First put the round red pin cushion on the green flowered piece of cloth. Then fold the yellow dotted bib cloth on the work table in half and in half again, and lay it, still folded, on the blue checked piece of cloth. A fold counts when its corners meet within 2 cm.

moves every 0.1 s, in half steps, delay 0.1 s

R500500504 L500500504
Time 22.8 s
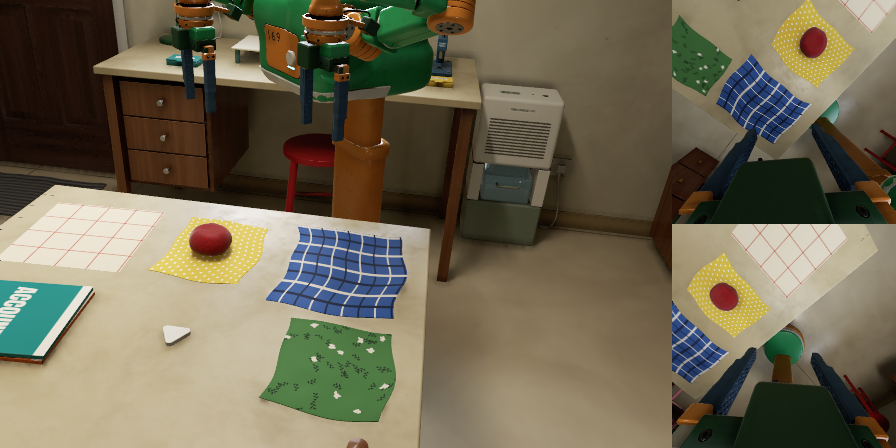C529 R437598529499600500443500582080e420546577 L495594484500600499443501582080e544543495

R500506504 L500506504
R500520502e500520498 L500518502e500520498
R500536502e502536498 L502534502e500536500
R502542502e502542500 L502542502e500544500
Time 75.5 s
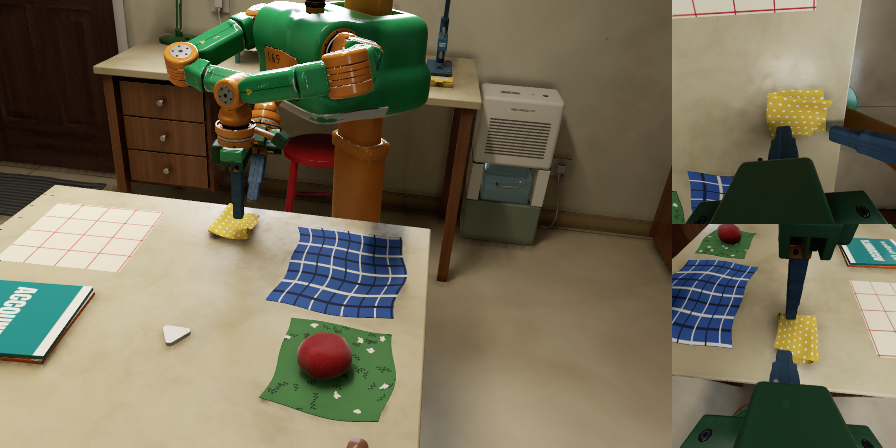C529 R462642515490571430401502516000e421591574 L458641496500600501515500599000e505567481

hold
hold
hold
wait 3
R500512496500500502500 L489512537500510500500
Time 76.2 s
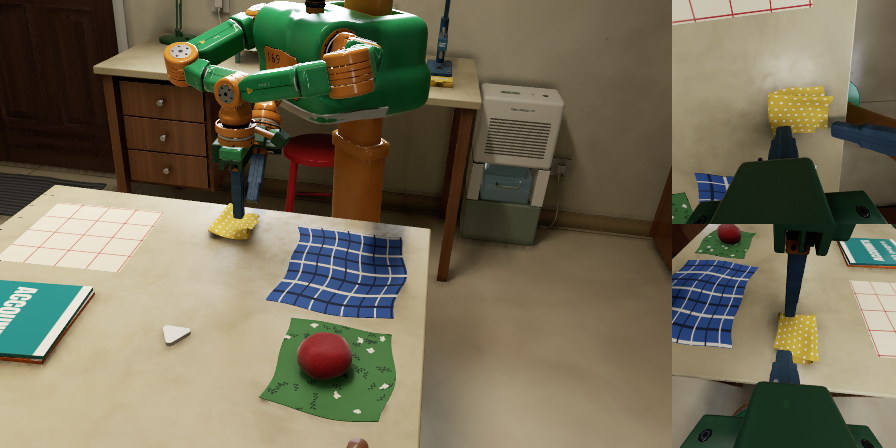C529 R462642515490571430401502516000e421591574 L458641496500600500516500599000e505567481

R499526490 L479526566500520500500
R498526494 L484530551500516500500
R500522500 L493528521
R502518500 L500524506
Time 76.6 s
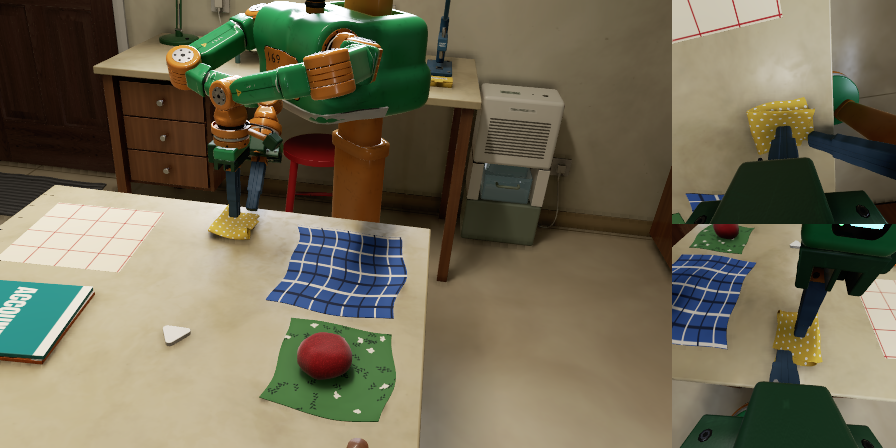C529 R461647513489571430401501516000e423594574 L455647505500600499526500597000e497569482

R502514502e502496496 L502520502
L502512502
hold
R500508502502500500500
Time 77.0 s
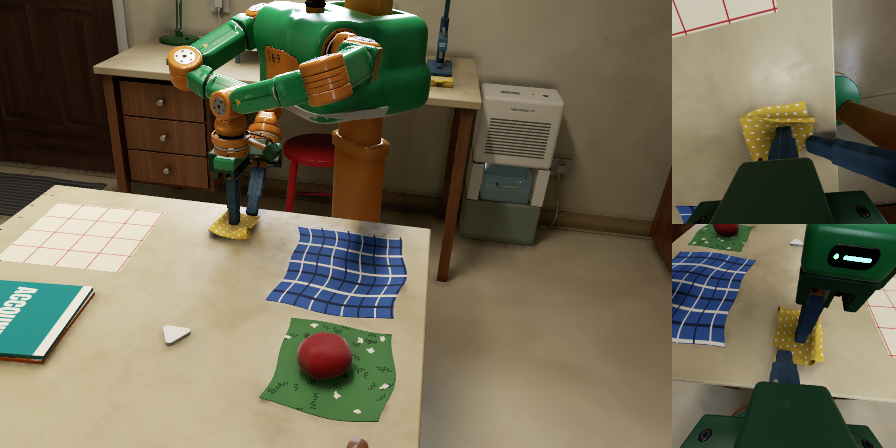C529 R462648513489570429401500516000e423593573 L455650506500600500526500597000e497571482

hold
L500504502
L496504504500490500500
L493502509500480500500
L491502511500476500500
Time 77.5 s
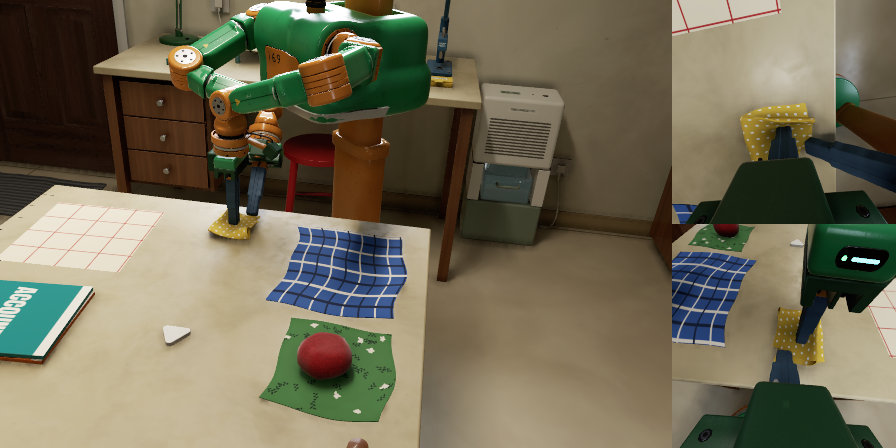C529 R462648513489570429401500516000e423593573 L454650506500600500519500598000e495571482

L489504509500476500500
L487504509500476500500
L489502509500476500500
L492502507
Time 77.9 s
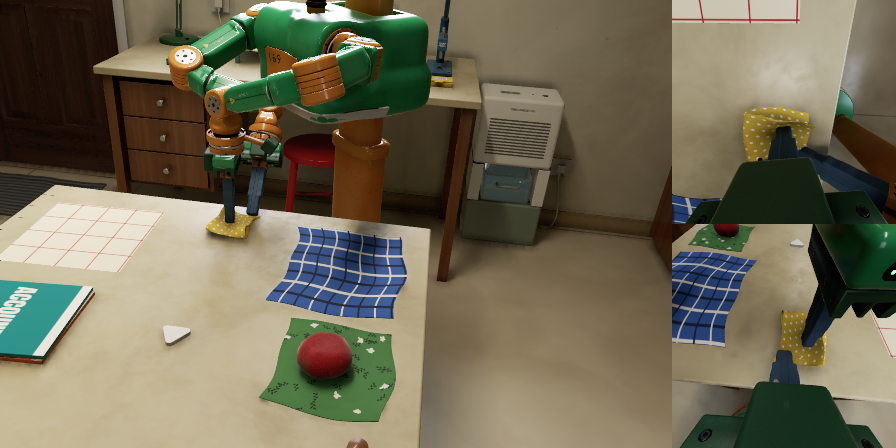C529 R462648513489570429401500516000e423593573 L452650508500600500501500600000e493571483

L496504502500494500500
hold
L498502502500500502500
Le498492502
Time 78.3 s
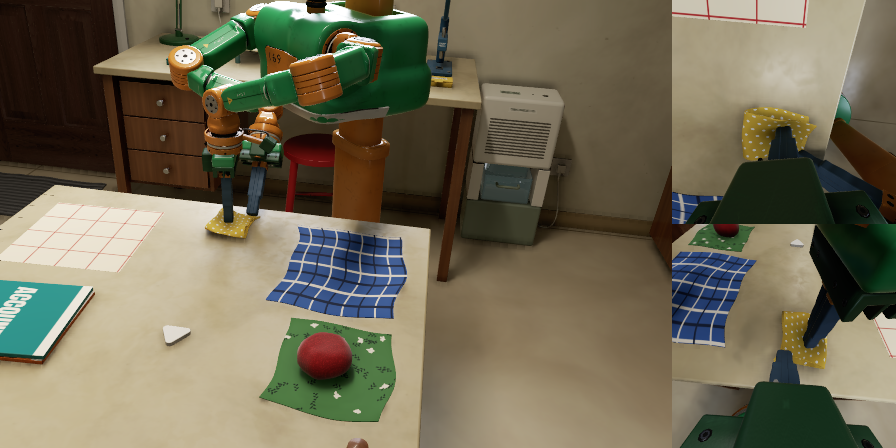C529 R462648513489570429401500516000e423593573 L452650508500600500499500600000e493571483

hold
hold
R501496510 L498492502
R501482520 L500478500
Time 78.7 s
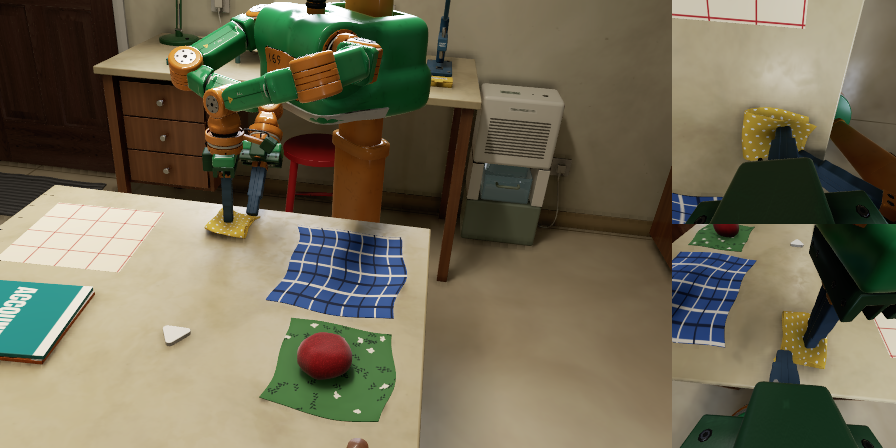C529 R462648513489570430401500516000e423593573 L451649508500600500499500600000e492570484

R500474524 L501466492500506500500
R498474528 L505456486500514500500
R494476528 L508454475500522500500
R492480527 L508460467500526500500
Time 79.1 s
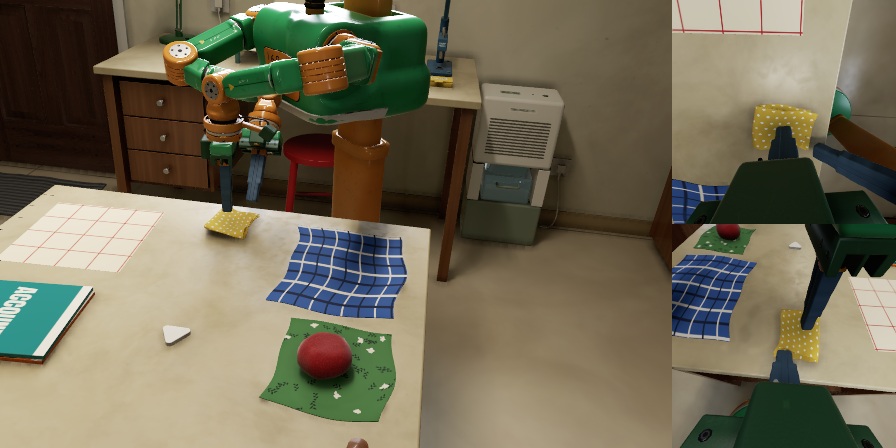C529 R461642519489571430401501516000e420590575 L452640504500600500509500600000e497566483

R493488517 L504478478500518500500
L502494494
hold
hold
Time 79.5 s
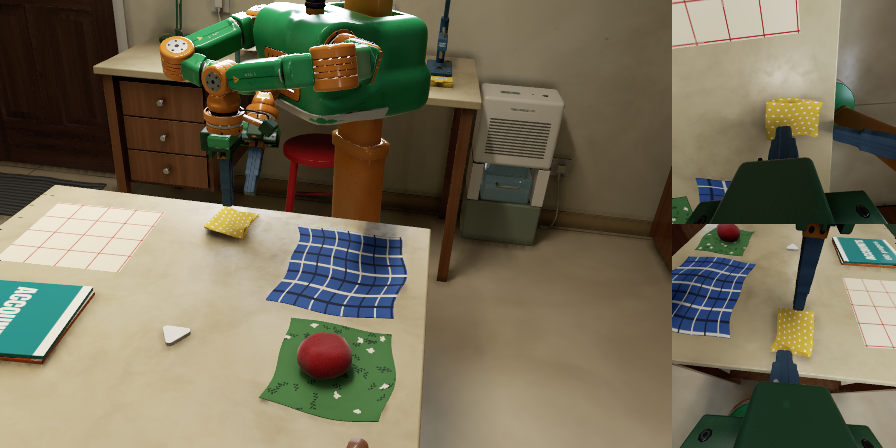C529 R460641521489571430401500516000e419589576 L453637501500600501516499599000e500565482

L501512490502506500524
L500524478506512500540
L500528472508512497540
L500526476508512497529
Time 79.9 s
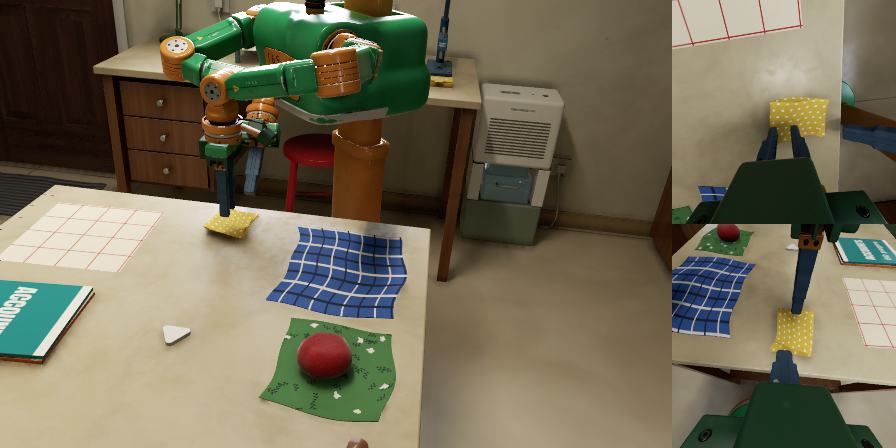C529 R460641521489571430401500516000e419589576 L453642496501600505523495597039e500568481

L499516488
L500504498500502502500
hold
hold
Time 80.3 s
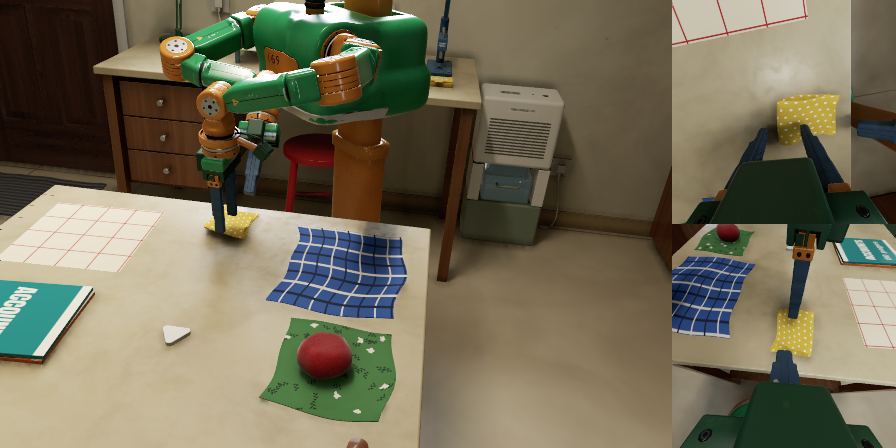C529 R460641521489571430401500516000e419589576 L453644494501600507526492596047e501570481

L502518504
L502534506500500500497
L500532506
L500524504500500500500
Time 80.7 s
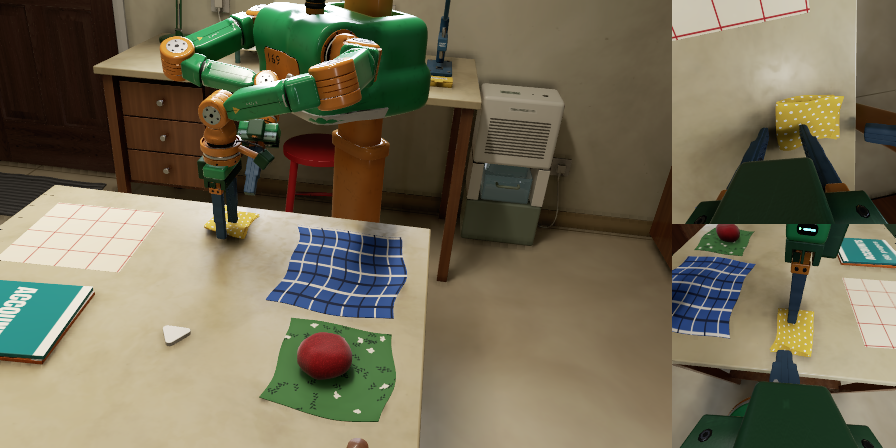C529 R460641521489571430401500516000e419589576 L453649495502600508526492596044e500572481

hold
L502504502
hold
hold
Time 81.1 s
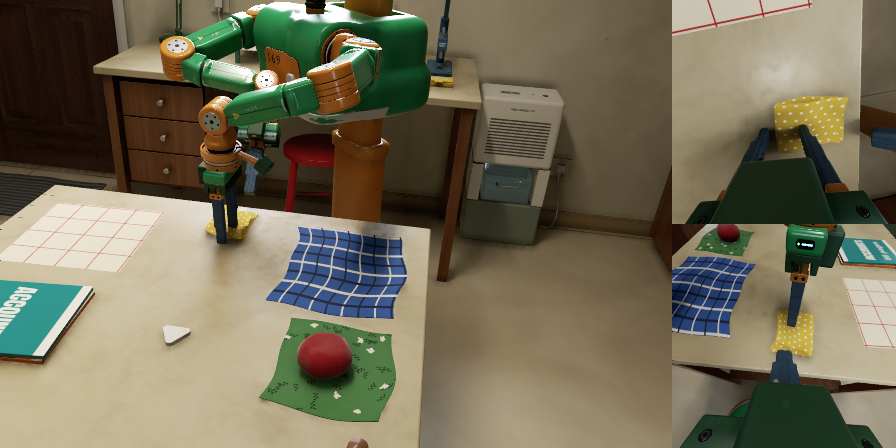C529 R460641521489571430401500516000e419589576 L453650495502600508526492596044e500573481

L502504504502500500495
L503504508502500498489
L503506510502500498500
L503506508502500500497
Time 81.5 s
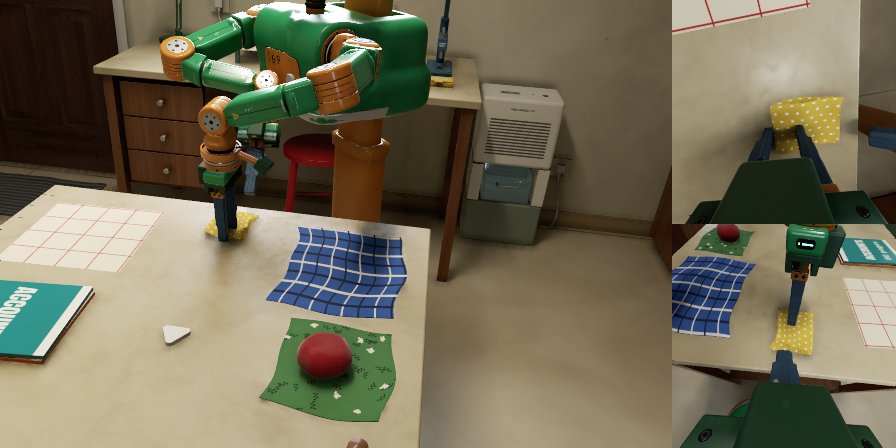C529 R460641521489571430401500516000e419589576 L453650496502600509526491596033e499573481

L503506508500500500490
L502506506496500500497
L504504506484500503500
L504502506472498508495e494484502
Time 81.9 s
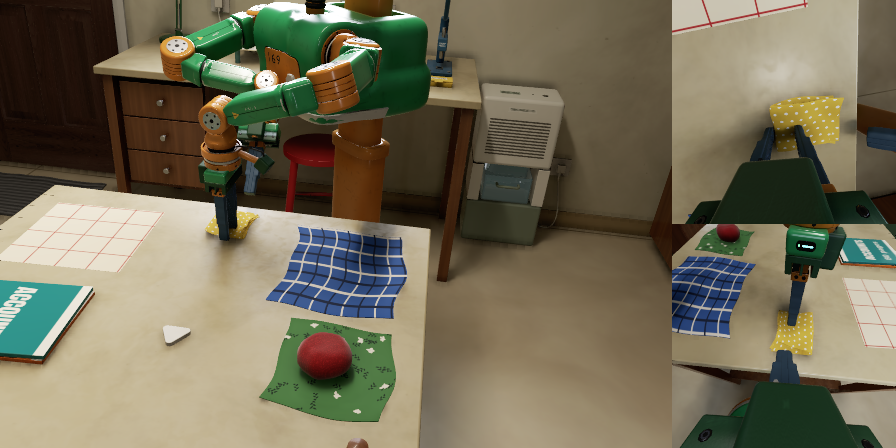C529 R460641521489571430401500516000e419589576 L454650496501600504527496596030e499572481

L506502506467498508500
L506502506468500508500
L504504506480500505500
hold
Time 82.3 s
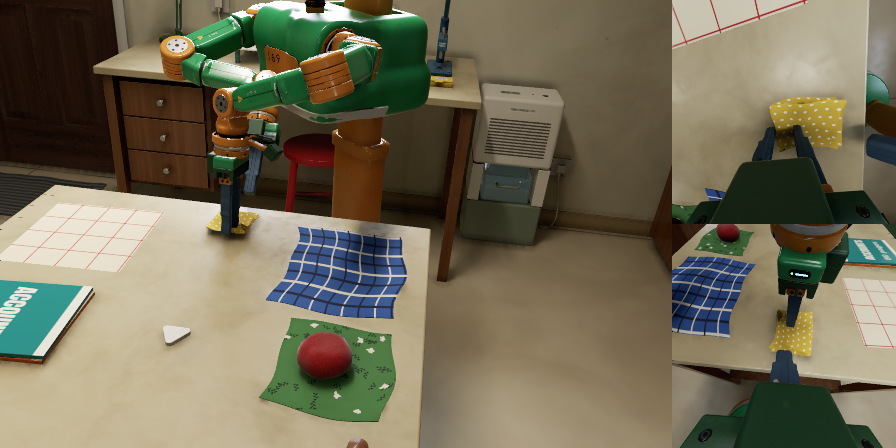C529 R460641521489571430401500516000e419589576 L454649498495598483526518595026e496569482

hold
hold
L504508502488500501495
L504506504478500504490
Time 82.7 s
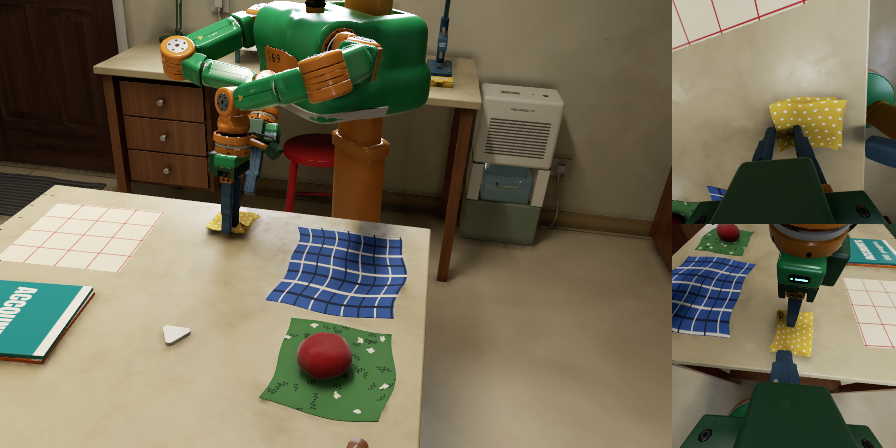C529 R460641521489571430401500516000e419589576 L454649498494598479526522594024e495569483

L504508506480500505500
L504508506486500505494
L505510508492500503500
L505512508496500500500
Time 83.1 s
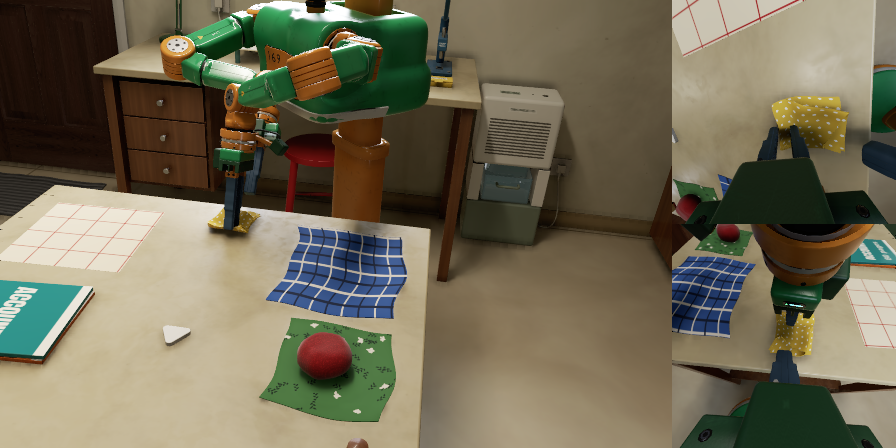C529 R460641521489571430401500516000e419589576 L454648498490594468525534591017e491569484

hold
hold
hold
L502506502502500498510
